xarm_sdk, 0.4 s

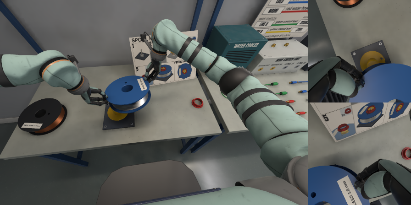R 522 -27 219, -35 71 -61, 26 -55 -79, 0, tips 14 45 99, 17 56 108, 5 51 108. L 443 138 218, 34 -71 -61, 27 -55 79, 0, tips 13 -45 98, 16 -56 108, 1 -51 107. Base. Camera 124 -9 612, 55 -9 -83, -14 -99 1
right.set_servo_cartesian([521.7, -27.0, 219.1, -127.8, 0.4, 25.7])
right.set_gripper_position(0)
right.move_thumb(14.3, 44.9, 98.9)
right.move_index(17.1, 56.1, 107.7)
right.move_middle(4.7, 51.2, 108.2)
left.set_servo_cartesian([443.3, 138.2, 218.4, 127.8, 0.3, 25.6])
left.set_gripper_position(0)
left.move_thumb(13.4, -44.6, 98.4)
left.move_index(16.2, -56.0, 107.8)
left.move_middle(1.4, -50.8, 107.3)
base.move(0.0, 0.0, 0.0)

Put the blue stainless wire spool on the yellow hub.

right.set_servo_cartesian([511.6, 37.9, 221.6, -128.1, 0.1, 24.4])
right.move_thumb(16.3, 57.4, 91.3)
right.move_index(15.5, 28.1, 97.3)
right.move_middle(3.8, 28.8, 95.4)
left.set_servo_cartesian([435.0, 207.2, 221.4, 128.1, 0.0, 24.4])
left.move_thumb(15.8, -55.5, 91.9)
left.move_index(16.3, -28.5, 97.3)
left.move_middle(4.3, -32.0, 96.7)
base.move(0.1, -0.2, 0.0)
